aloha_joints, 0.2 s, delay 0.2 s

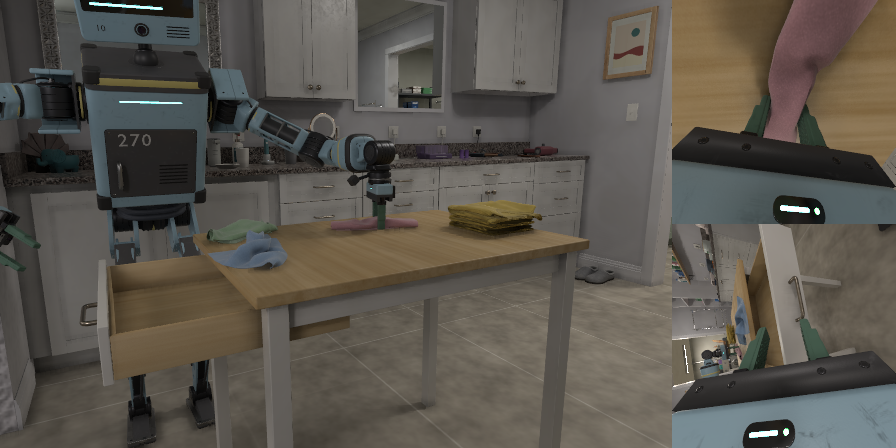R joints 109 68 -127 98 38 19 -79, 524 -307 791, 58 67 -47, 0 -57 -82, 44. L joints 66 51 -27 63 55 -93 68, 526 560 773, 0 0 -100, -96 28 0, 37. Torso joints 406. Base. Camera 1630 -150 1017, -87 45 -18, 46 89 -1
[1.154, 0.892, -0.465, 1.093, 0.967, -1.617, 1.183, 0.34, 1.910, 1.184, -2.221, 1.711, 0.656, 0.327, -1.379, 0.40, 0.406, 0.000, 0.000, 0.000]

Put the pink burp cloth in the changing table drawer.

[1.154, 0.892, -0.465, 1.092, 0.967, -1.618, 1.183, 0.28, 1.910, 1.185, -2.221, 1.711, 0.656, 0.327, -1.379, 0.40, 0.406, 0.000, 0.000, 0.000]
